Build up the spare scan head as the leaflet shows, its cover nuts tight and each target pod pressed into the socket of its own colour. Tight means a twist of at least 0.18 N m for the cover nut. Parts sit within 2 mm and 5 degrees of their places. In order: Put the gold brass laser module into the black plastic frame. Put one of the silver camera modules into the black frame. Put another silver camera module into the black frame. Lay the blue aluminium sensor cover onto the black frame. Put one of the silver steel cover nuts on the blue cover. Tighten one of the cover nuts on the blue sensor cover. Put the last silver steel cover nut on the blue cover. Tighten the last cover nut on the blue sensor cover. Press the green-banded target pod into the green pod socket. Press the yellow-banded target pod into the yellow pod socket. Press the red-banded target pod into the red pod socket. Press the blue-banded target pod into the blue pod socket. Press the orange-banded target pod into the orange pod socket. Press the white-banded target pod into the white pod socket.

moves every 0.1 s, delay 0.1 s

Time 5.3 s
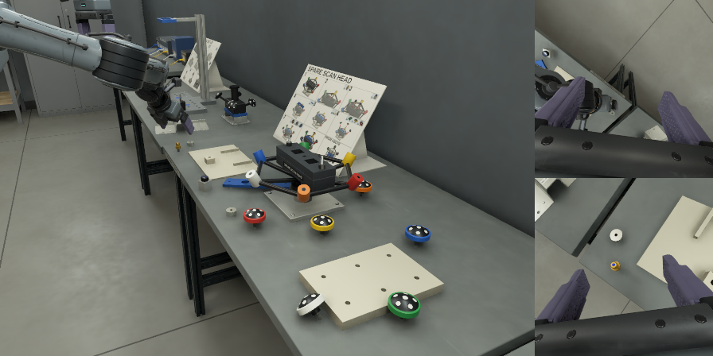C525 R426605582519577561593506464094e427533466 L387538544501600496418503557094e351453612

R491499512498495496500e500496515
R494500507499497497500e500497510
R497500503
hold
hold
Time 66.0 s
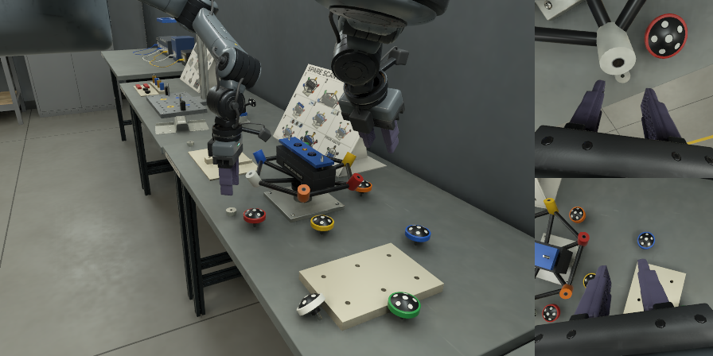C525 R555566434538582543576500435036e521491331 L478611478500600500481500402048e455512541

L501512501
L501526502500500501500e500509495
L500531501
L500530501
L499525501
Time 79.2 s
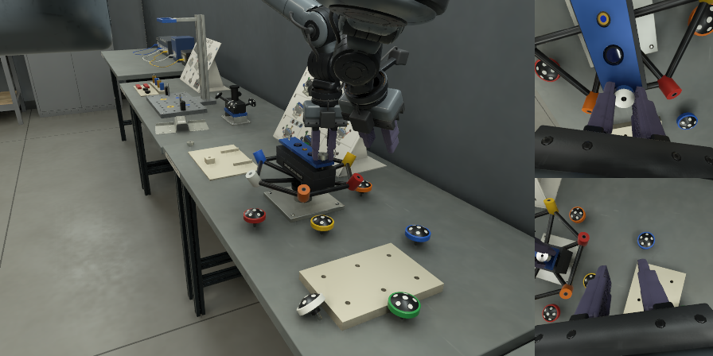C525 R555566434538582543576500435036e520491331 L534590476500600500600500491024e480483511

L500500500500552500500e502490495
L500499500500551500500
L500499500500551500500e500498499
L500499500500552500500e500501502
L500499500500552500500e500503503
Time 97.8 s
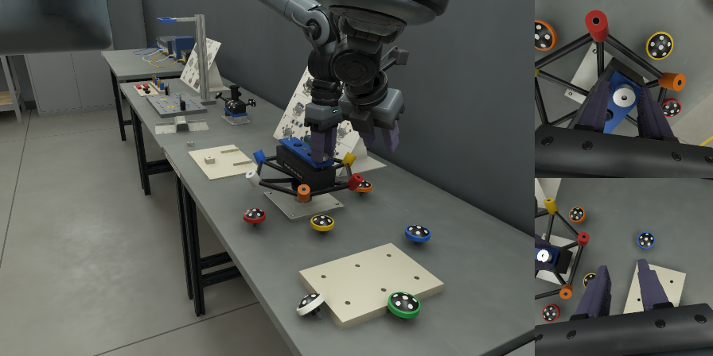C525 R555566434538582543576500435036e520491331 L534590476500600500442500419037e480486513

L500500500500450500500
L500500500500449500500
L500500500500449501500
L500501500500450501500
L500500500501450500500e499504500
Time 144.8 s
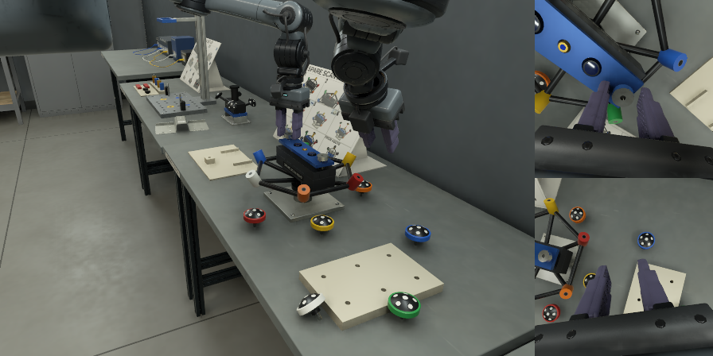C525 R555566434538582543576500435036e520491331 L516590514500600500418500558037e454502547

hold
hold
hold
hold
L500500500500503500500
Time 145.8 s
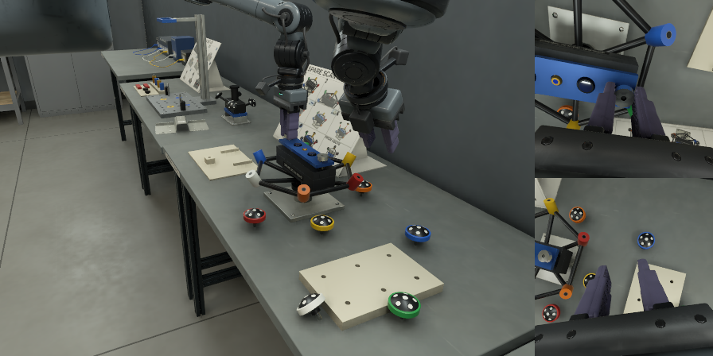C525 R555566434538582543576500435036e520491331 L516590514500600500467500594024e456495547

L500500500500552500500e504486499
L500500500500551500500
L500500500500551500500
L500500499500551500500
L500500499500551500500
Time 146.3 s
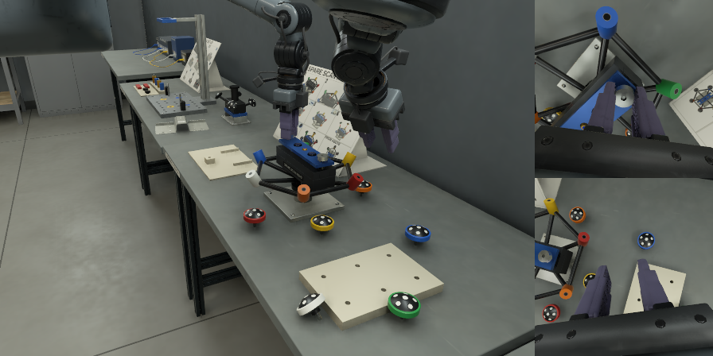C525 R555566434538582543576500435036e520491331 L516590514500600500560500580024e458490546

L500500499500552500500
L500500499500552500500
L499500499499551500500
L499500499499551500500
L499500499500551500500e504487496
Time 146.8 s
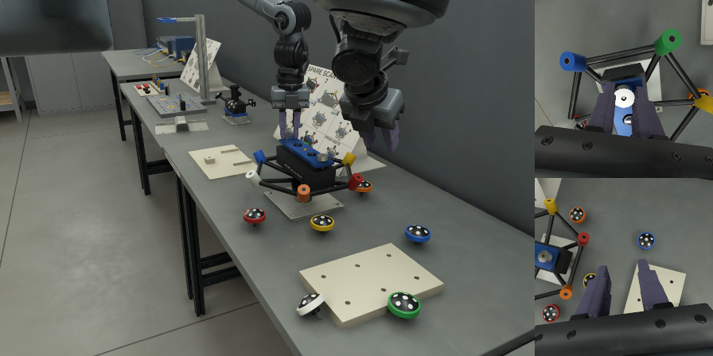C525 R555566434538582543576500435036e520491331 L516590514500600500600500494024e460485545

L499500499500551500500
L499500499500551500500
L499500499499552500500e505484495
L499500499499551500500e503489497
L499500499500551500500e501496499
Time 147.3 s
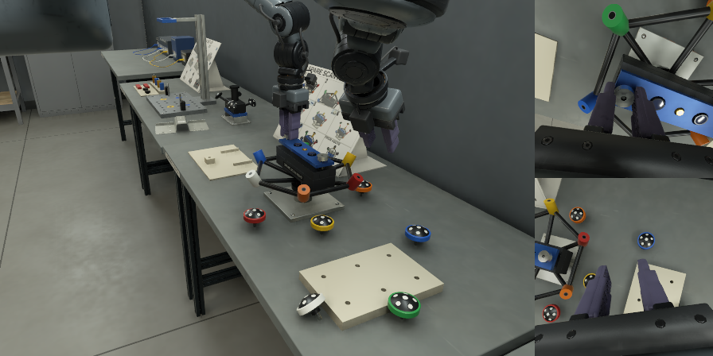C525 R555566434538582543576500435036e520491331 L516590514500600500551500414024e463477542

L498499499500551500500
L498499499500552500500e499500501
L498499500500552500500
L498499500500551500500e499500501
L498499500500551501500e498504503
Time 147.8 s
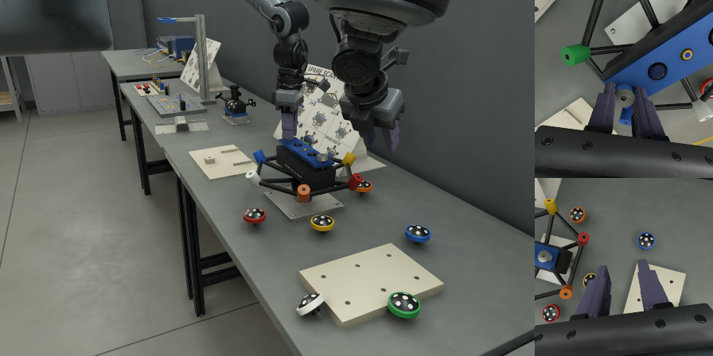C525 R555566434538582543576500435036e520491331 L516590514500600500456500410024e463476542

L499499500500551501500
L499499500500551500500e500498500
L499499500500551500500e499501501
L499499500500551500500e499501501
L499499500500551500500
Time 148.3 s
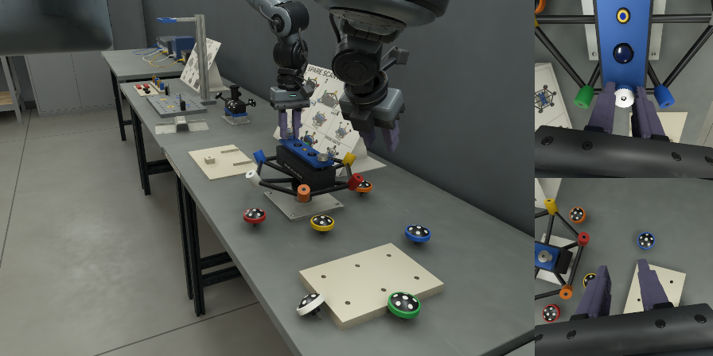C525 R555566434538582543576500435036e520491331 L516590514500600500401500486024e463476542

L499499500500551500500
L499499500500548500500
L499499500500530500500
hold
hold
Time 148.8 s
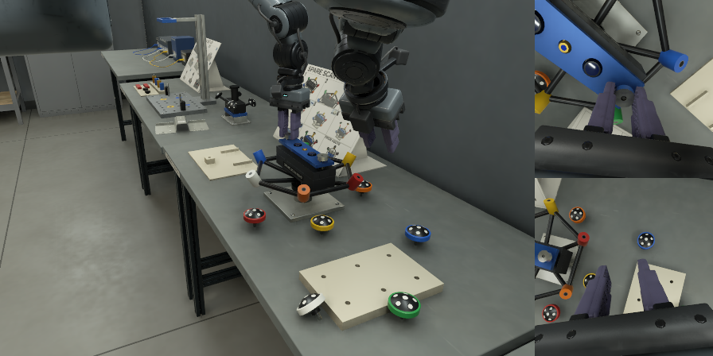C525 R555566434538582543576500435036e520491331 L516590514500600500418500558024e465472539

hold
L500499500500500500513
hold
hold
hold
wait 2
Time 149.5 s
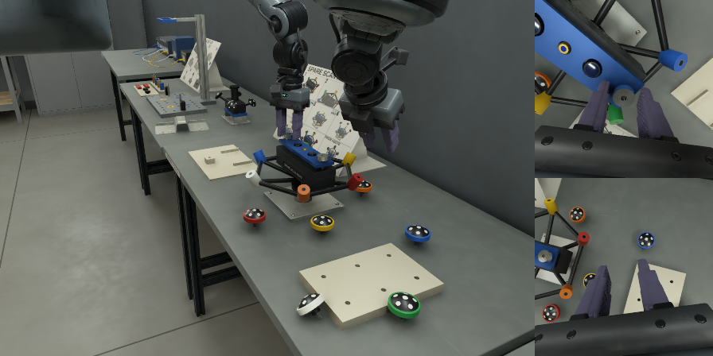C525 R555566434538582543576500435036e520491331 L516590514500600500419500558037e465472539

L500500500500488500500
L500500500500467500500
L499500500500454500500
L500500500500450500500
L500500501500449500500
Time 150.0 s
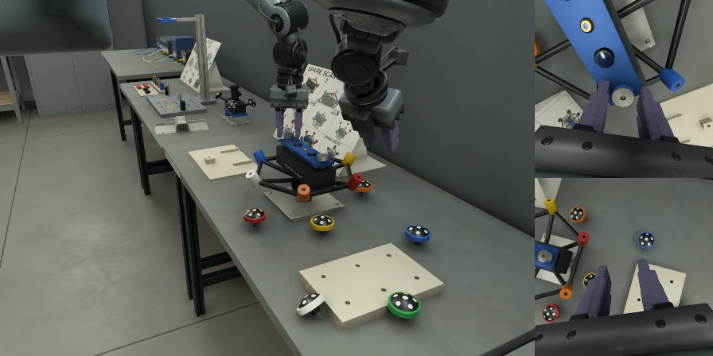C525 R555566434538582543576500435036e520491331 L516590514500600500401500510037e463475542

L500500500500450500500
L500500500500450500500
L500501500500449500500
L500501500500450501500
L500500500500450501500
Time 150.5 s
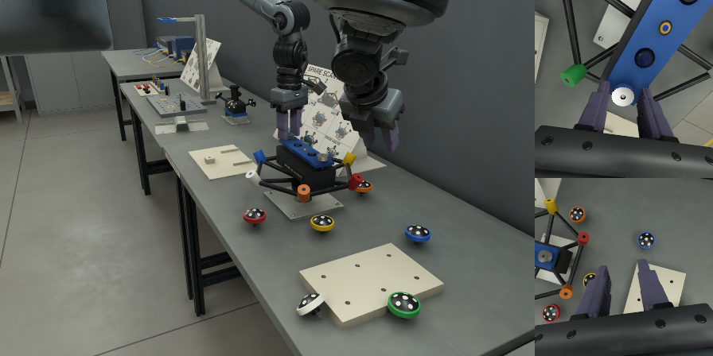C525 R555566434538582543576500435036e520491331 L516590514500600500436500424037e460483545

L501499500500449500500
L500500500501449500500e498509501
L500501500501450500500
L500500500500450500500
L499500500500449500500
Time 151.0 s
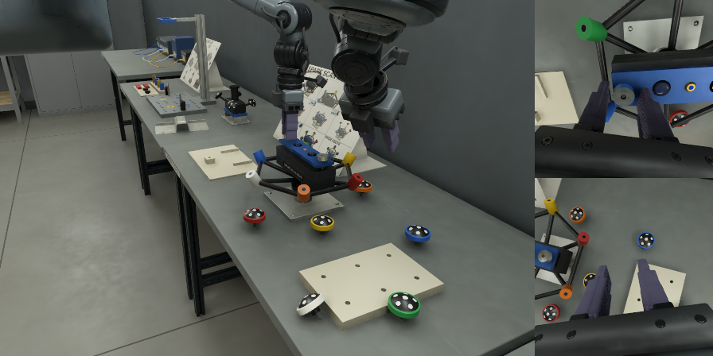C525 R555566434538582543576500435036e520491331 L516590514500600500526500404037e459489546

L500500500500450500500
L500500500500450500500
L500500500500449500500e498504501
L500500500500449500500e501498500
L501500500500450500500
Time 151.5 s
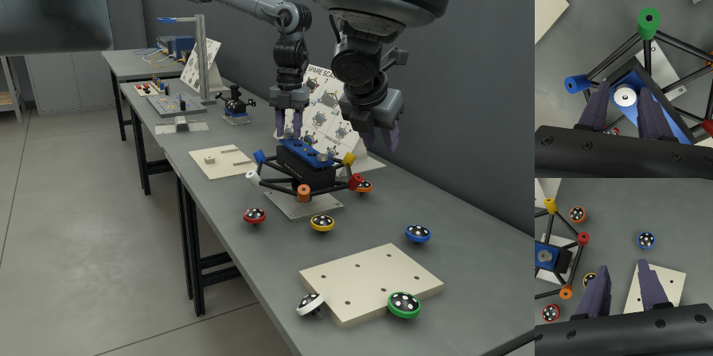C525 R555566434538582543576500435036e520491331 L516590514500600500594500467037e456495547

L501500500500450500500e500499500
L499500500500449501500
L500499500500449501500e502497499
L500501500500450500500
L500500500501450500500e501500499
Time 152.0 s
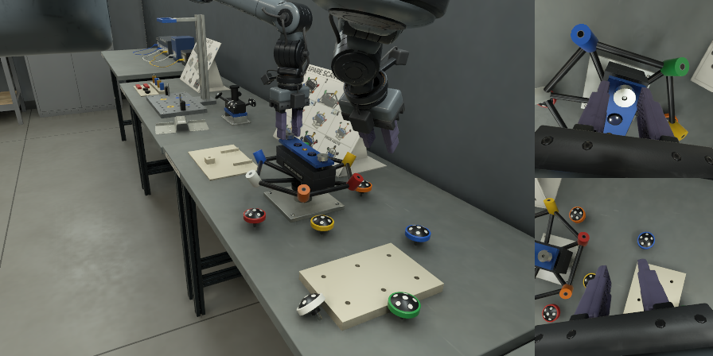C525 R555566434538582543576500435036e520491331 L516590514500600500581500559037e457494547

L499500500500449500500e501497500
L501500499500449500500
L500500500500450500500e502500499
L500500500500461500500
L500499500500482500500
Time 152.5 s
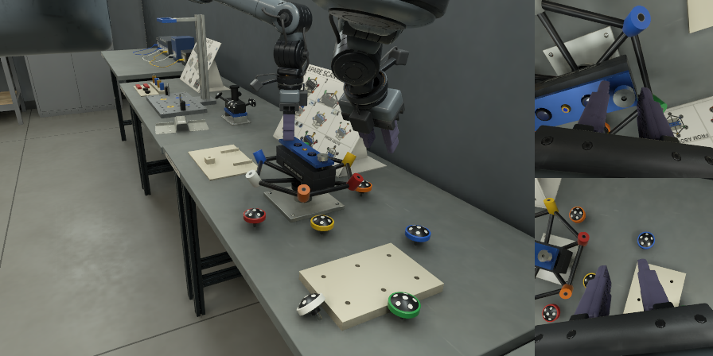C525 R555566434538582543576500435036e520491331 L516590514500600500499500600037e457494547

hold
L500500500500500500500
L500501500500500500463
hold
L500500500
hold
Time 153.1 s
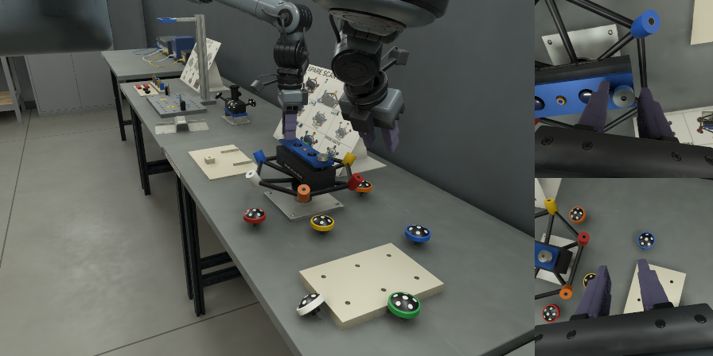C525 R555566434538582543576500435036e520491331 L516590514500600500490500600037e457495547

hold
hold
hold
hold
L500500500500512500500
L500500500500533500500e503492499
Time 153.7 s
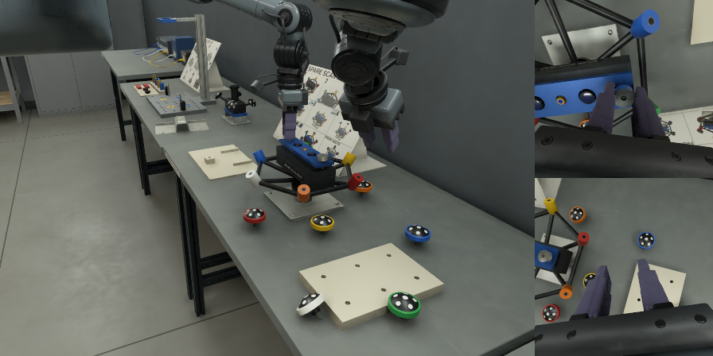C525 R555566434538582543576500435036e520491331 L516590514500600500490500600025e457495547

L500500500500547500500
L500500500500551500500
L500500499500552500500e503487499
L500500499500552500500
L500500499500552500500
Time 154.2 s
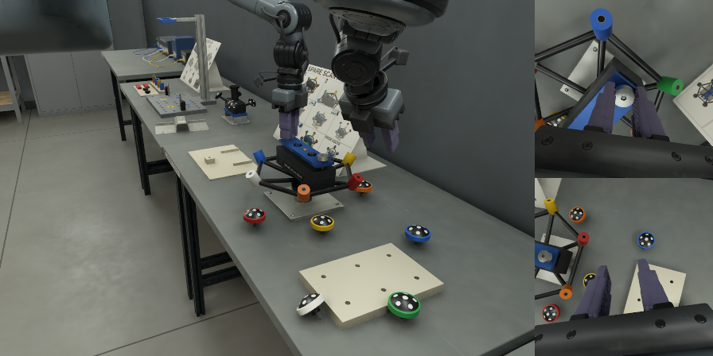C525 R555566434538582543576500435036e520491331 L516590514500600500567500575025e458489546

L500500499500552500500e504485497
L500500499500552500500
L499500499500552500500
L499500499500552500500
L499500499500552500500
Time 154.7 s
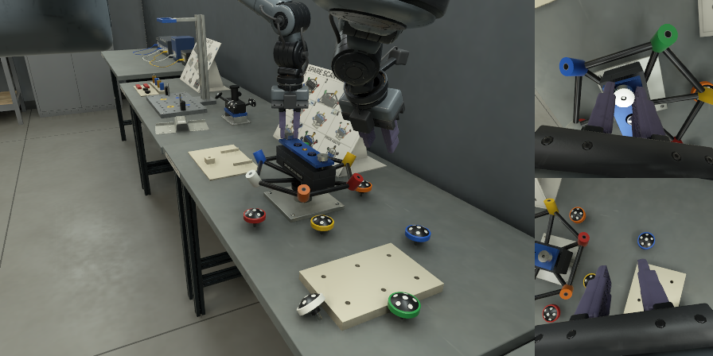C525 R555566434538582543576500435036e520491331 L516590514500600500599500485025e461483545

L499500498500552500500e506484494
L499500499500552500500
L498500499500552501500e502494499
L498500499500552501500
L498499499500552501500e501498499
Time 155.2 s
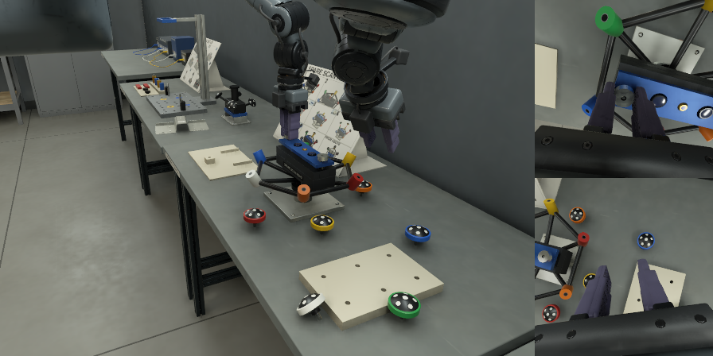C525 R555566434538582543576500435036e520491331 L516590514500600500541500409025e463477542

L498499499500552501500e500500500
L498499500500552501500e500498501
L498499500500552500500e499500501
L499499500500552500500e500498500
L500499499500553500500e500500500
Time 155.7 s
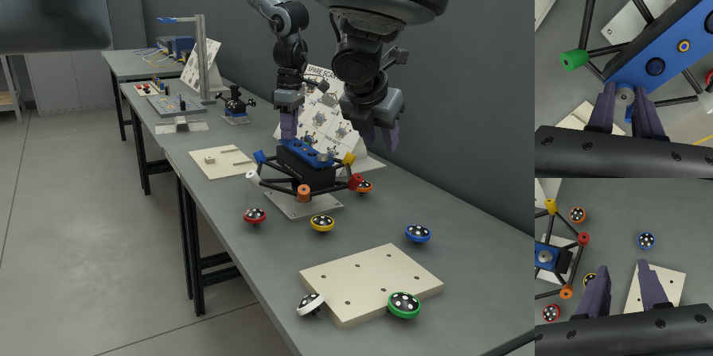C525 R555566434538582544576500435036e520491331 L516590514500600500446500416024e463476542

L500499499500542500500
L500499499500521500500
hold
L499500499
hold
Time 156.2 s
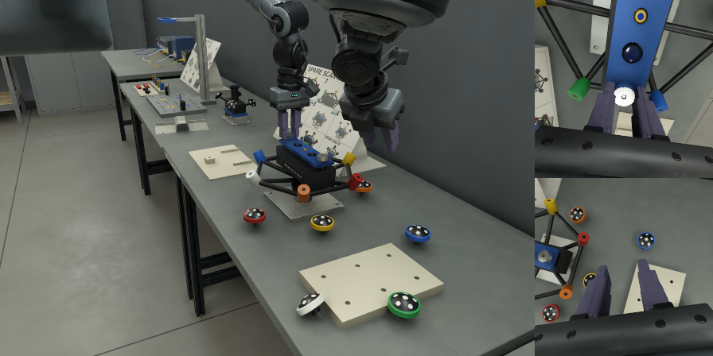C525 R555566434538582543576500435036e520491331 L516590514500600500409500458025e463475541

L499500499499504501500
L499500499499509501500e499501502
L499500499500509500500
L499500499500505500500
hold
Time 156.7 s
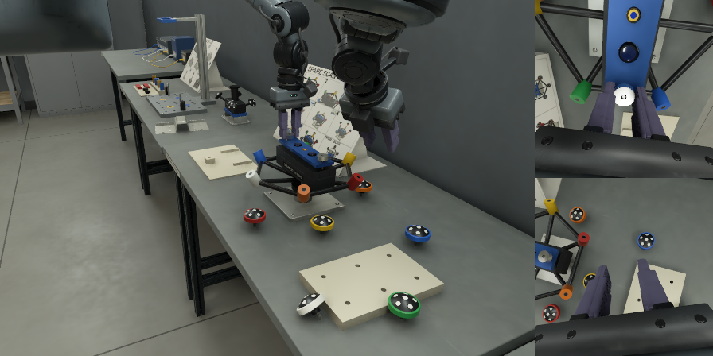C525 R555566434538582543576500435036e520491331 L516590514500600500406500467025e463476542

hold
L499500499500500500518
hold
hold
hold
L501498501
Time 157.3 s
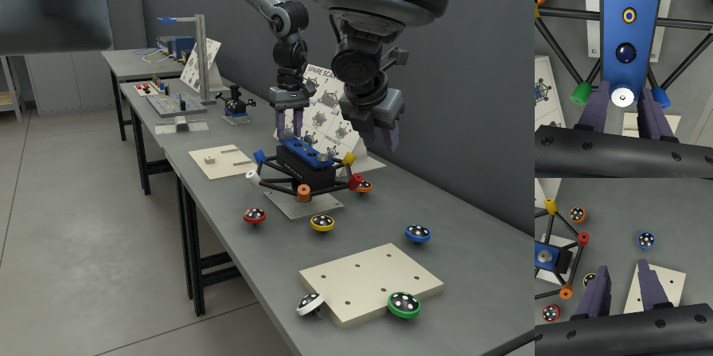C525 R555566434538582543576500435036e520491331 L516590514500600500405500468042e463476542

L501490501
L500480500
L500472500
L500468500
L500471500
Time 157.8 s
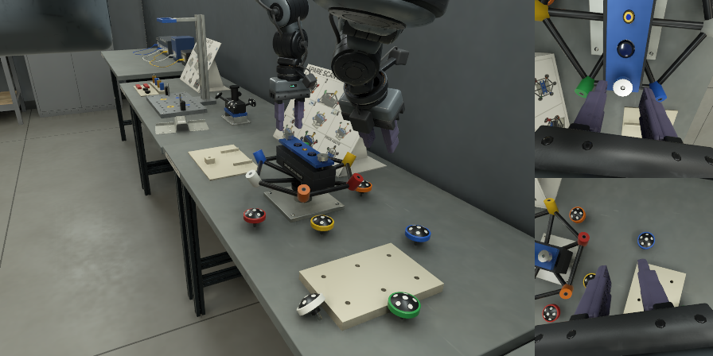C525 R555566434538582543576500435036e520491331 L516582514500600500405500468042e462471543

L500478500
L500489500
L500497500
hold
hold
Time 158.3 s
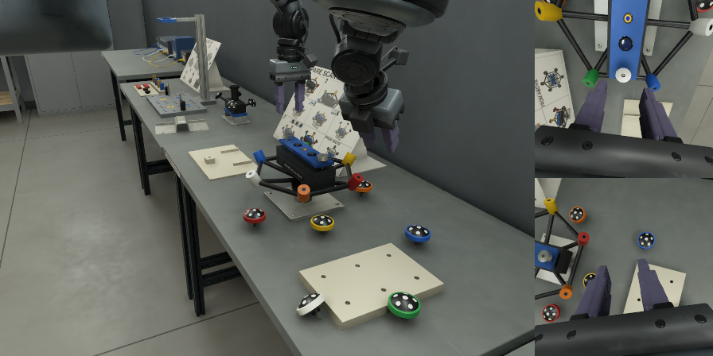C525 R555566434538582543576500435036e520491331 L516572514500600500405500468042e460465544

B500498501
B502491505
B504481510
B505470515
B507461520
B509453524
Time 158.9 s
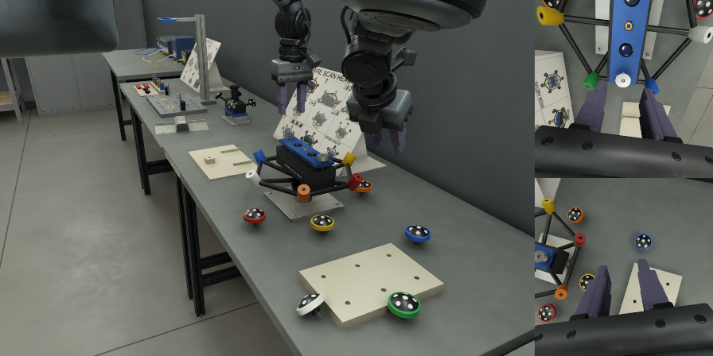C525 R559566432536582545578500437036e527491328 L518572511500600500406500465042e460465539

B510446527
B511441530
B512438532
B513436532
B513436533
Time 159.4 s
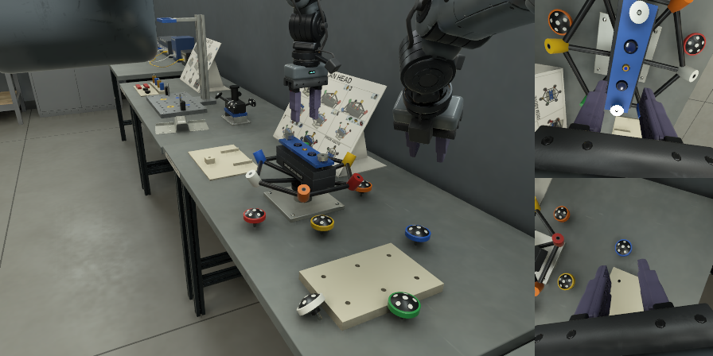C525 R575566422531582548584500446036e555491315 L525572495500600500410500455042e465465518

B513437532
B512439531
B511444529
B510450526
B508457522
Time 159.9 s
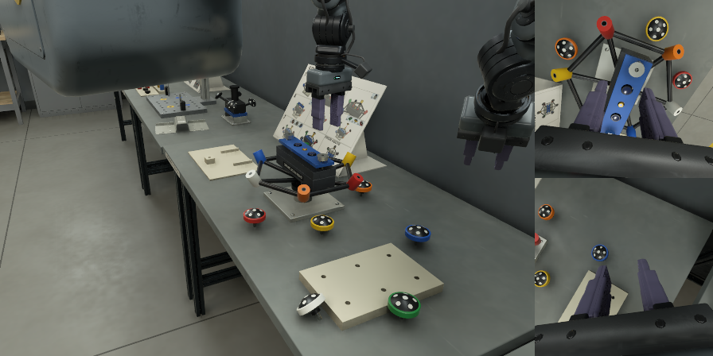C525 R595566413525582551590500456036e587491305 L537572480500600500417500445042e474465495

B506466517
B505475513
B503485508
hold
hold
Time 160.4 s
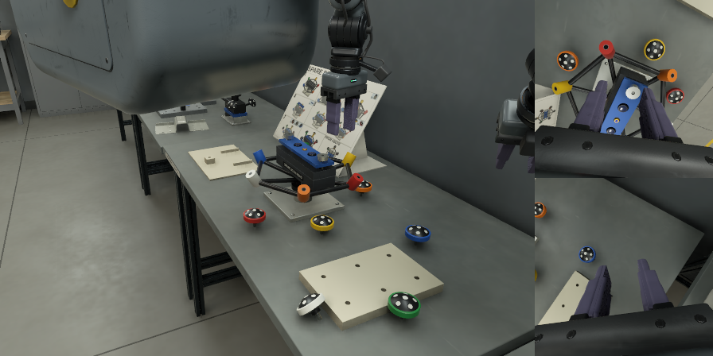C525 R605566410522582553592500462036e604491301 L543572473500600500420500440042e480465484

hold
hold
hold
hold
L500501498500500500509
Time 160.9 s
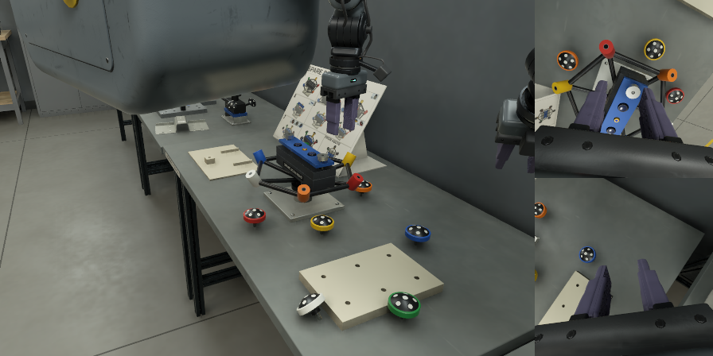C525 R605566410522582553592500462036e604491301 L543572473500600500420500440042e480465484

L502505489498500498500
L504510477496499496518
L506515465494499495500
L508518458493499494514
L509519454492498493500
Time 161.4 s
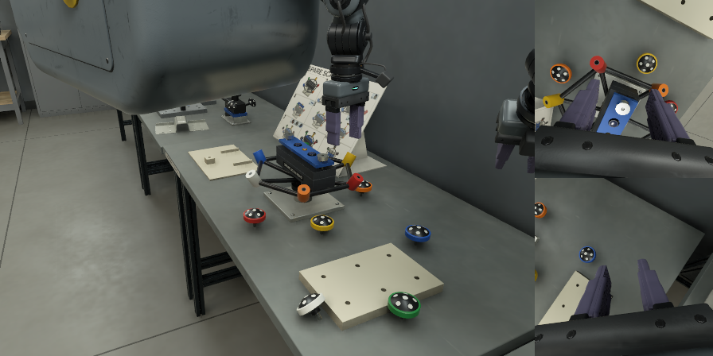C525 R605566410522582553592500462036e604491301 L544576464505600495421501439060e480469485

L508519453492498493509
L508519453492499493500
L509519454492499493500
L509519453491498493500
L508519453491498493500
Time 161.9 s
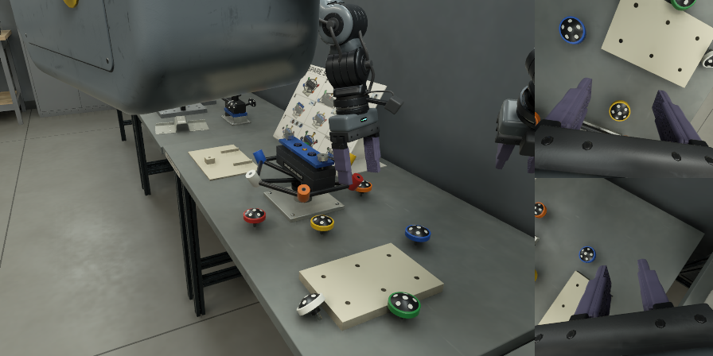C525 R605566410522582553592500462036e604491301 L549587438518596480422501437078e482481484

L508519454492499493500e506525494
L508519454492499493500e509525491
L509518454492498493500
L508519454492498493500
L508518455492499493500
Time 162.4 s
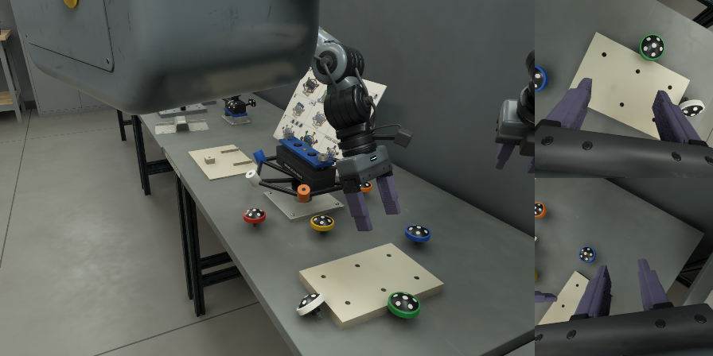C525 R605566410522582553592500462036e604491301 L553598412530589466425501434078e486496480

L507517458492499493500
L506514466494499494500
L504510475496499496500
L503505487
L501502496499500499500
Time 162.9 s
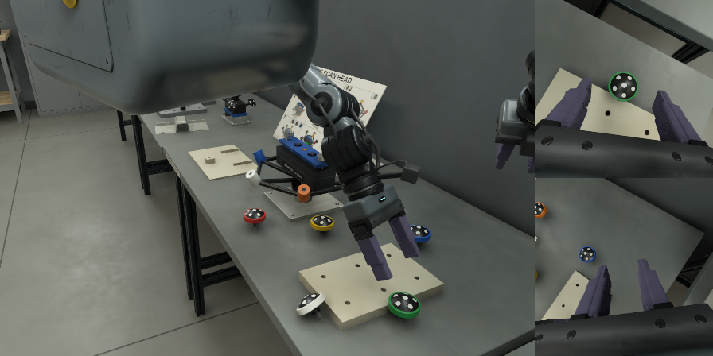C525 R605566410522582553592500462036e604491301 L557606391540581457426500433078e488511473

hold
hold
hold
hold
L503512497
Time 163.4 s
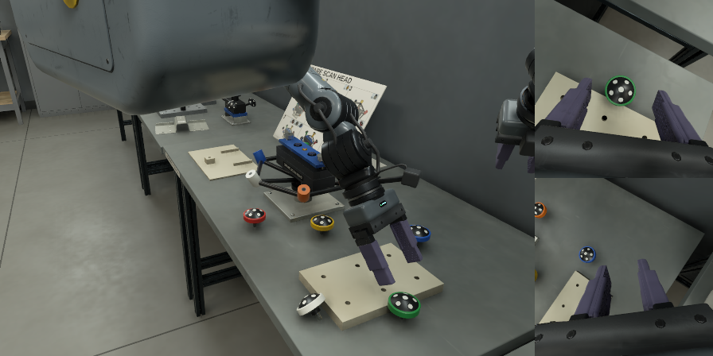C525 R605566410522582553592500462036e604491301 L557606390541580456426500433078e488512473

L506525494
L507530492
L507529493
L505524495
L504517496
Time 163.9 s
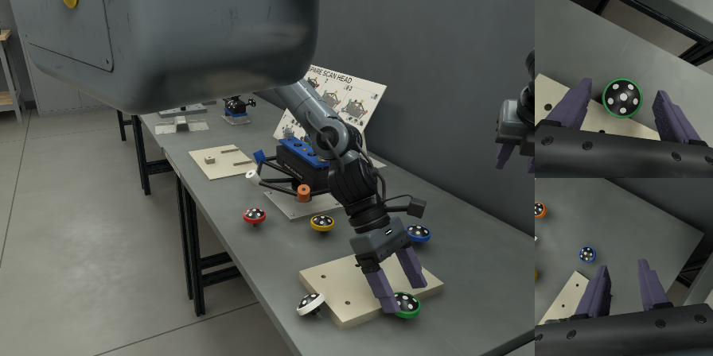C525 R605566410522582553592500462036e604491301 L560620387541580456426500433078e491520466

L502508498
L500502500500499500500
L500500500
L500500500500500500460
L500500500500500500460
L500500500500500500460
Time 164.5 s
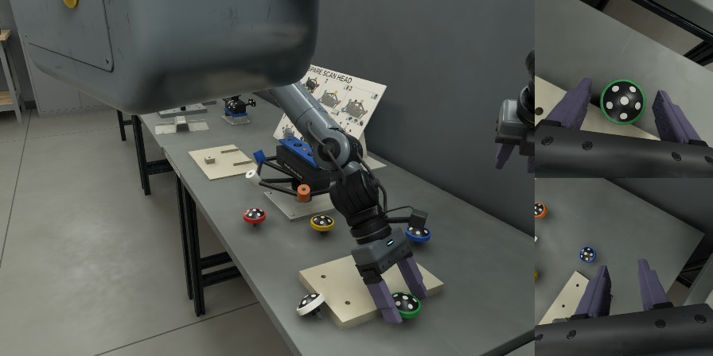C525 R605566410522582553592500462036e604491301 L561623386541580456426500432078e492523463

hold
hold
L500500500500500500460
L500500500500500500460
L500500500500500500490
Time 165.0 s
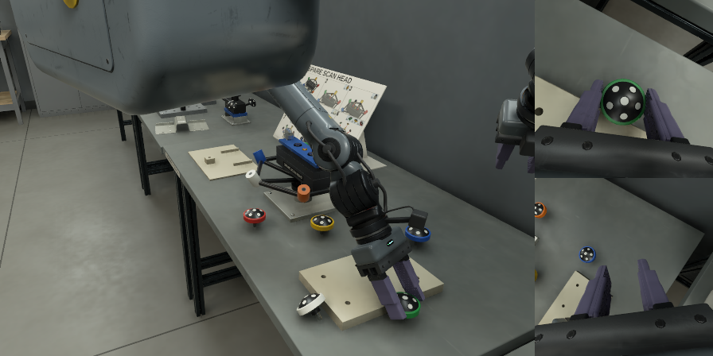C525 R605566410522582553592500462036e604491301 L561623386541580456426500432052e492523463

L500498500500500500490
L499489501500500500490
L498480503
L497476505
L496478505
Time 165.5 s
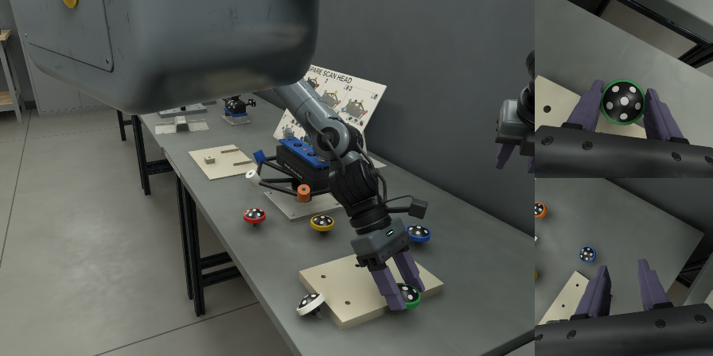C525 R605566410522582553592500462036e604491301 L560617387541580456427500432052e491520465

L497487503
hold
hold
hold
L497487503
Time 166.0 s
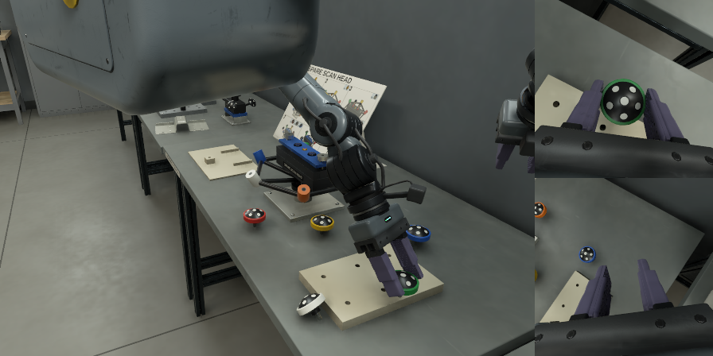C525 R605566410522582553592500462036e604491301 L559612388541580456426500432052e490516469

L494472508
L493461515500498501500e492472520
L492456518499496501500e488469522
L493454523499495502500
L494455527498493503500
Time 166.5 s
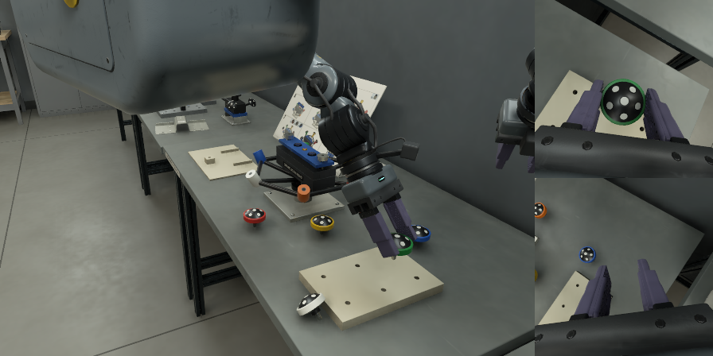C525 R605566410522582553592500462036e604491301 L556594395542580457429499429052e486506477

L495458531497490503500
L494461535497489503500
L493468542497487504500
L493477547497486505500
L492487551497484505500
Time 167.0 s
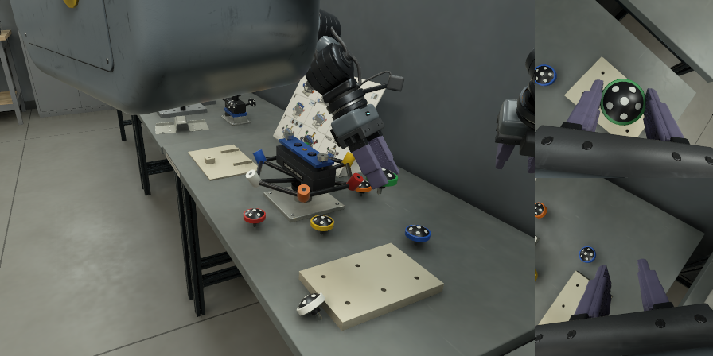C525 R605566410522582553592500462036e604491301 L552573415545581462446491416052e471491488

L491494552497483505500e466490510
L491498553496483505500e467491508
L492500554496483505500e469493506
L491501554497484505500e472495504
L491501554497483505500e474495503
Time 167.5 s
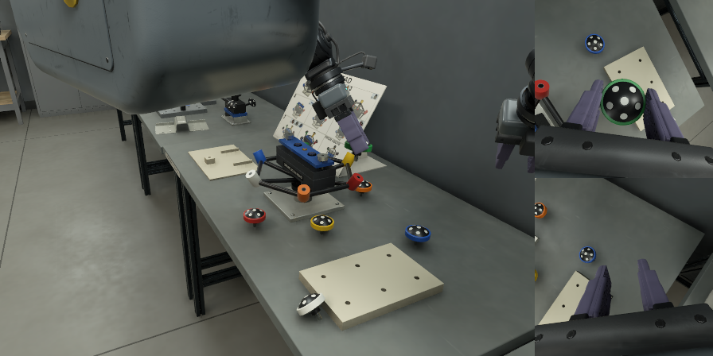C525 R605566410522582553592500462036e604491301 L548571445548583472477481405052e453485494

L491501554497483505500e477495502
L490500554497483505500e482495501
L490500554496483505500
L491500554496483505500
L490501554497483505500
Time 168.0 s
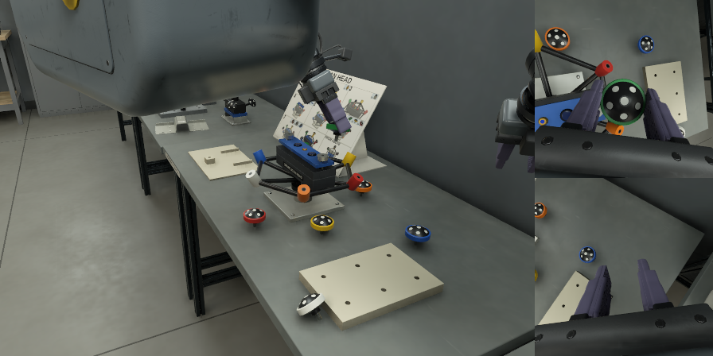C525 R605566410522582553592500462036e604491301 L543571475548586481511473404052e441483495

L490500554497483505500
L490501553497483505500
L491501553497483505500
L490502553497483505500
L490503553497483505500e510496500
